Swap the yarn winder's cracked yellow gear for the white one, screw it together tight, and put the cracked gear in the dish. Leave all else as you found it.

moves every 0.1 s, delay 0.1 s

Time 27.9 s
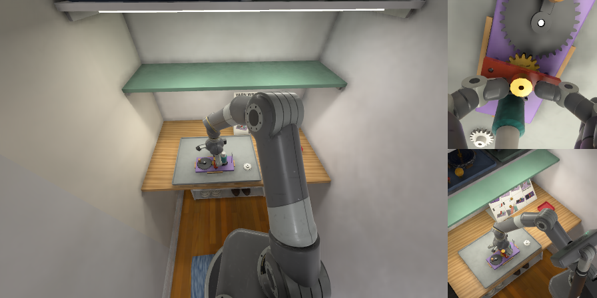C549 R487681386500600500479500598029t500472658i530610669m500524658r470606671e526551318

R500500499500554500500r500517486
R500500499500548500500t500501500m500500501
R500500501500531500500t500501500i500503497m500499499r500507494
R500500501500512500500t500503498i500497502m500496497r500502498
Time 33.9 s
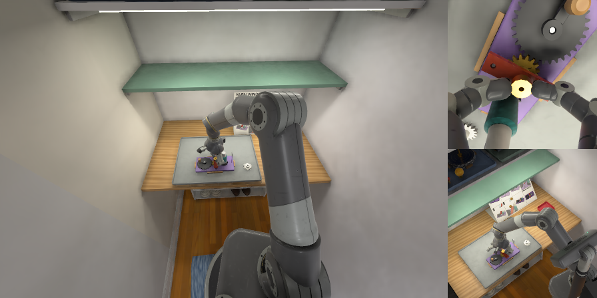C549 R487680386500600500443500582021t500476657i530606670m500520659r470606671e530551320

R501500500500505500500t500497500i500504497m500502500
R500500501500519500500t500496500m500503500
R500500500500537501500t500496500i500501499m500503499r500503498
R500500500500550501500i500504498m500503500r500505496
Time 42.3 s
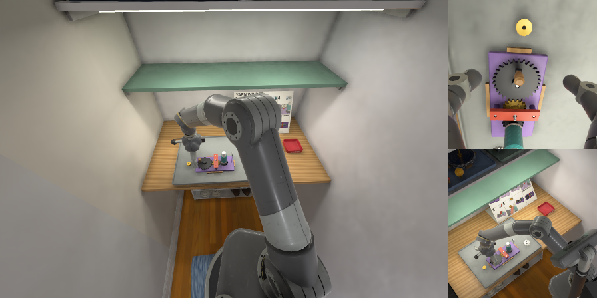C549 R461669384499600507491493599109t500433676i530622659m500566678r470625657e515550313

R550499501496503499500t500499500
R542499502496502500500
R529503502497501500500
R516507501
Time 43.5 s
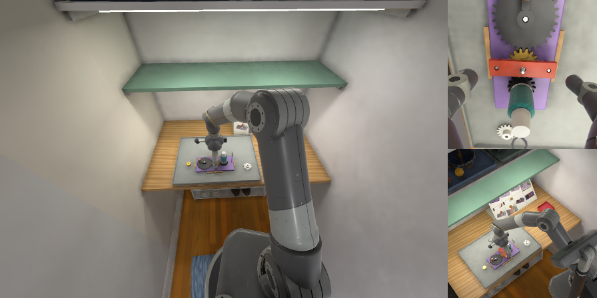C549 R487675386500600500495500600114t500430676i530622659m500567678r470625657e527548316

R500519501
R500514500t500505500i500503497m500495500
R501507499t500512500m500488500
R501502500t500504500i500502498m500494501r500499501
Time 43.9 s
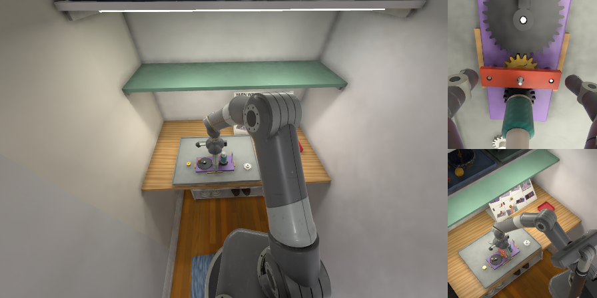C549 R488681386500600500495500600110t500432676i530622660m500565678r470625657e526551319

Ri500503497m500497500r500499500
R500500501t500496500m500498500
Rt500502500i500502498m500491500r500498502
Rt500508500i500498501m500484499r500495504
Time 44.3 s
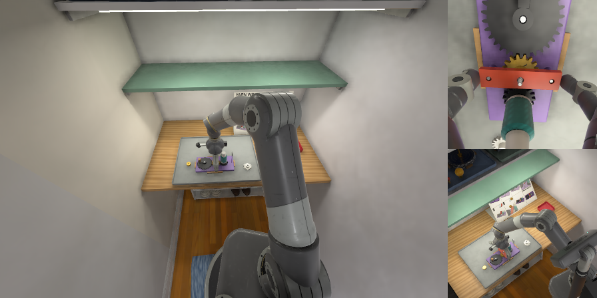C549 R488681386500600500495500600102t500434676i530621660m500559678r470623658e526551319

Rt500512500i500494505m500482499r500492506
Ri500493505r500492506
Rt500512500i500495504m500483499r500492506
Ri500495503r500492505
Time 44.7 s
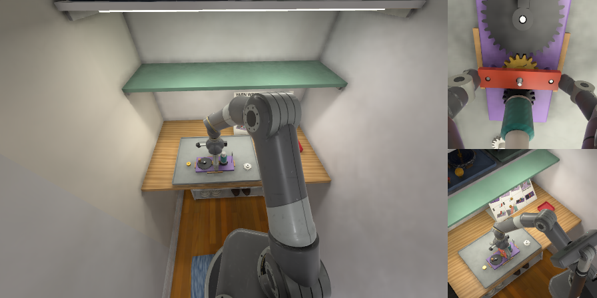C549 R488681386500600500495500600097t500435676i530612667m500555678r470615665e526551319

R500498500i500494504r500492505
R500492500m500482499r500492505
R499483500i500494503r500492504
R495472500r500492504
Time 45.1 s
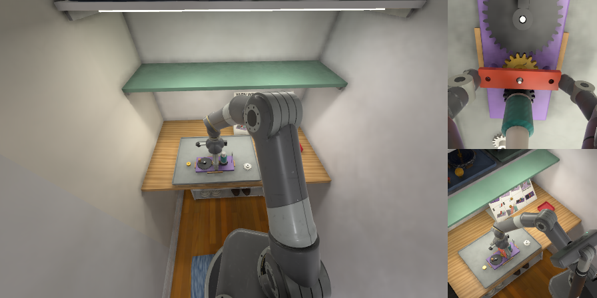C549 R488679386500600500495500600096t500436676i530607671m500555678r470606670e526550318

R488465499i500496502r500493504
R472471499i500495503
R457483498i500494503r500496503
R449494498i500496502r500496502
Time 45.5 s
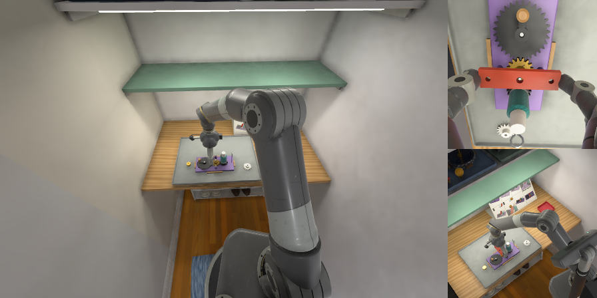C549 R479667386499600500495500600096t500436676i530601674m500555678r470598674e524547314

R447499498
R447503497i500498501
R450508497
R461518498
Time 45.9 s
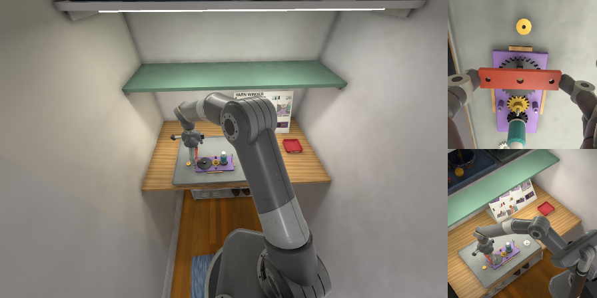C549 R456667385500600499495501600096t500436676i530597676m500556678r470595676e513553316

R473527499
R487525500e492515510
R496517500
R501508500
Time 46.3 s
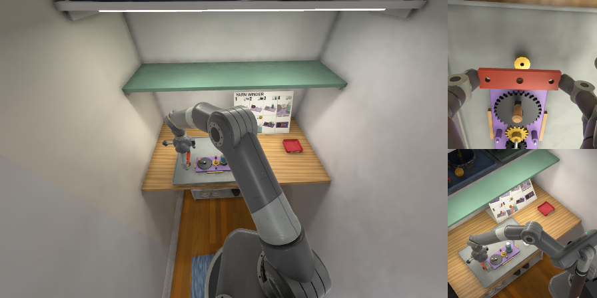C549 R446677384501600499495501600097t500436676i530596676m500555678r470595676e505562320

hold
hold
hold
hold
hold
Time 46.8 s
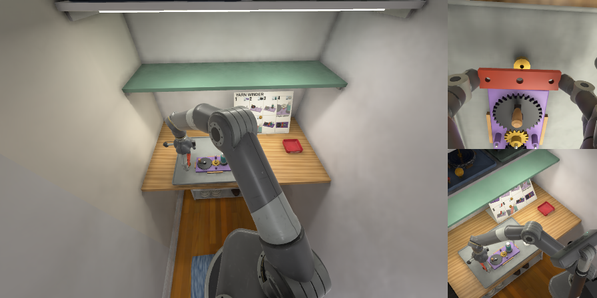C549 R446678384500600500495500600097t500436676i530596676m500555678r470595676e505563321

R500504500501500501500
R500510501501500502500
R500513501501500502500
R501514501501500502500
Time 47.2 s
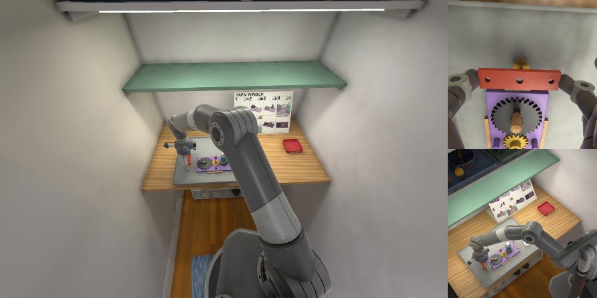C549 R445682385498600501495499600097t500436676i530596676m500555678r470595676e505563321

R501512500
R501509500501500501500
R500505500
R499502499t500509500m500487499
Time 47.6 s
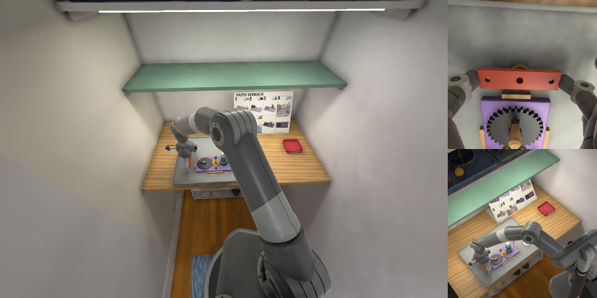C549 R446686385496600502495498600097t500436676i530596676m500555678r470595676e505564322

Rt500503500m500496500
R500499500t500499500m500501500
Rt500498500m500502500
Rt500496501m500503500
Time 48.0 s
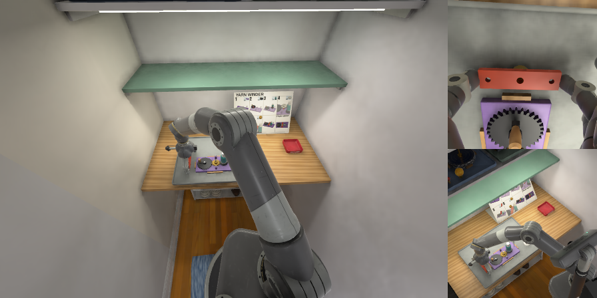C549 R445686385496600502495498600099t500435675i530596676m500557678r470595676e505565322

Rt500495501m500504500
Rt500489501i500514492m500515500r500514493
Ri500517490r500520489
Rt500494500i500516490m500510500r500522486
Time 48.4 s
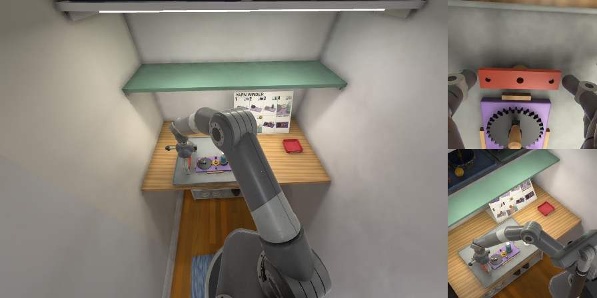C549 R445686385496600502495498600117t500427677i530602673m500567678r470602673e505564322

R500498500t500499500i500515489r500516489
R500491500t500502500i500513490r500511491
R501482500i500511492m500494500r500507494
R503472499500501500500t500510499m500489500
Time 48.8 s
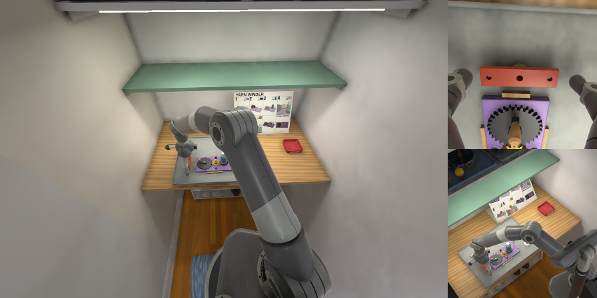C549 R445683385496600502495498600125t500424677i530621660m500572678r470622660e506564322

R508466500499503500500t500511499m500489500
R518467500499508499500t500510499m500488500
R529473501499512499500t500506500m500488500
R535483500499514499500t500505500m500488500
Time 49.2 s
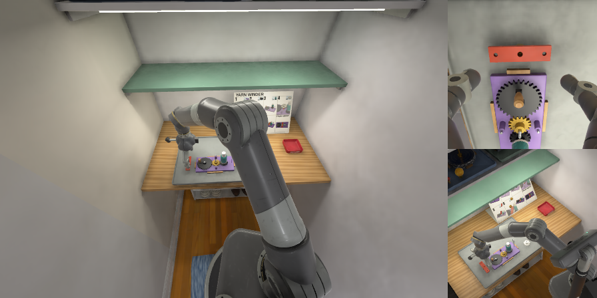C549 R451670385497600502503498600101t500435676i530624658m500559678r470621660e509556317

R539492501498516499500t500507500m500488498
R539497501498517499500t500509500m500488492
R540499502499517499500t500510500m500488487
R540500501499516499500t500510500m500488485
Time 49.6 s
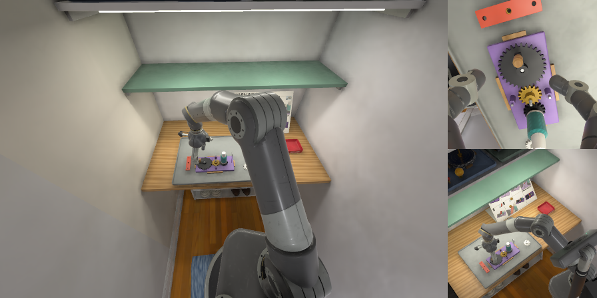C549 R468666385498600501528500596078t500441676i530624658m500543673r470621660e516549313

R540501501499516499500t500509499m500489489
R536503501499515499500t500511492m500490495
R530506501499512499500t500512487m500492498
R517509500500507499500t500512483
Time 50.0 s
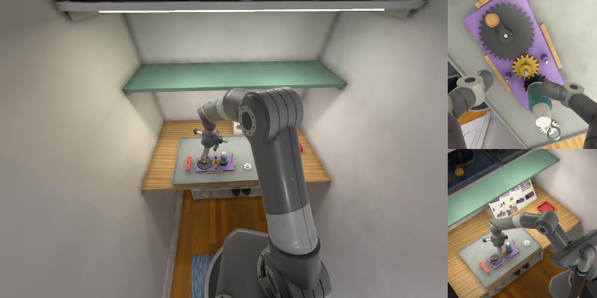C549 R484667386499600500549500587052t500454672i530624658m500529661r470621660e522545311

R507510499500503499500t500511488
R502506499t500509493m500499500
Rt500507498
Rt500505500
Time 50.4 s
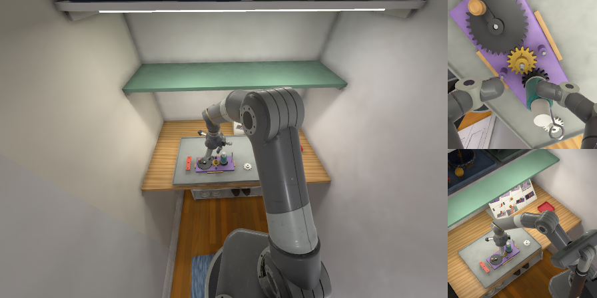C549 R488670385500600500553500585035t500468657i530624658m500526660r470621660e523546312

Rt500494504m500498499
R499502500t500502501m500501500r500505496
R500509501m500501500
R500518501
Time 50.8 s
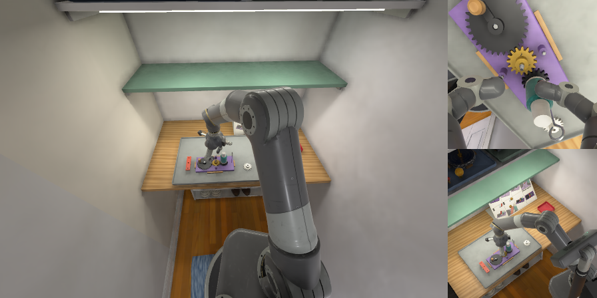C549 R487671386500600500553500585034t500468659i530624658m500525660r470623659e523546312

R500526501r500501499
R500528500
R500523499
R499516500t500505500m500495500
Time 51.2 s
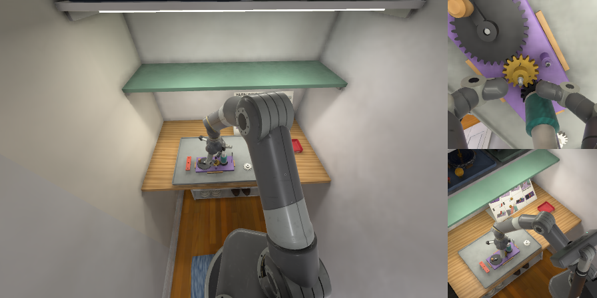C549 R488682386500600500553500585031t500472658i530624658m500526660r470625657e521550316

R500508500
R500503500m500495500
R501501499t500503500m500495500
Rt500503500m500495500
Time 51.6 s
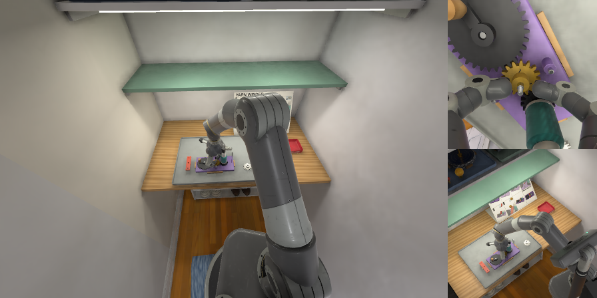C549 R487686386500600500553500585021t500476658i530624658m500520660r470625657e520552318

Rt500503499m500495500
Rt500504499m500495500
Rt500504499m500495500
Rt500499500m500499500
Rt500502498i500499500m500496497r500497502
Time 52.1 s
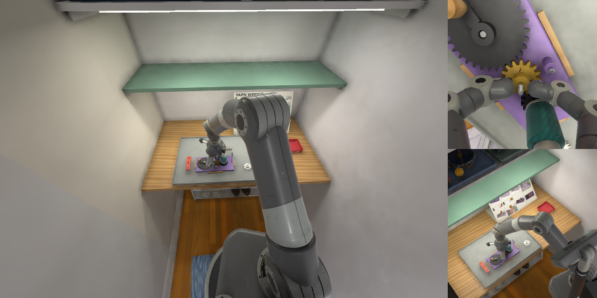C549 R487685386500600500553500585014t500478658i530624658m500516661r470625657e520552318

Ri500497503m500495497r500495505
R500498500t500504498i500496503m500494497r500493506
R499491500i500497503r500492506
R499483500t500505498i500496503m500493497r500492506
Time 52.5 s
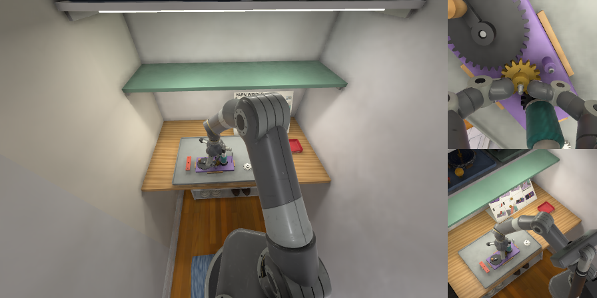C549 R488685386500600500553500585014t500478658i530619662m500516660r470619661e520552318

R499478500i500492506m500492497r500492506
R498474500t500506497i500492506m500491496r500492505
R496470500i500492505m500490495r500492505
R494465500t500507497i500493504m500489495r500492505
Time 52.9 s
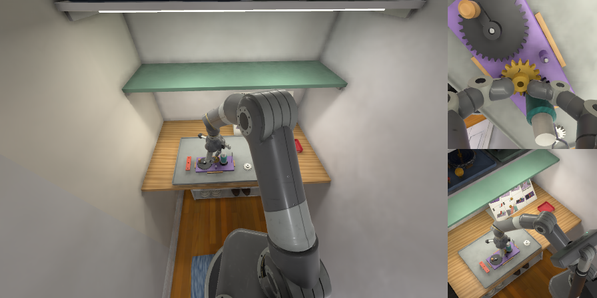C549 R487675386500600500553500585014t500478658i530612668m500516660r470609669e522548314

R496457500i500494504r500492505
R504454501i500492504r500492504
R522462502501500500500
R539475505r500496502
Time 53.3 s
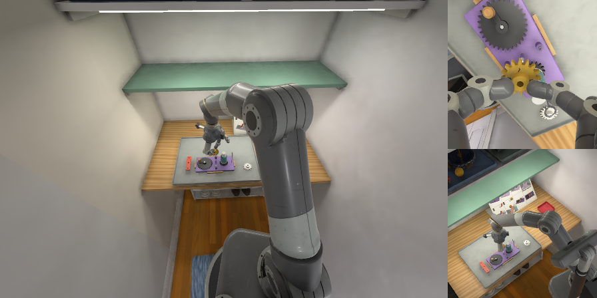C549 R489655386500600502553499585014t500478659i530601674m500515661r470599675e526540305

R550490507501500500500i500495502r500496502
R553500508502500500500i500495502
R554504508
R555504509502501500500
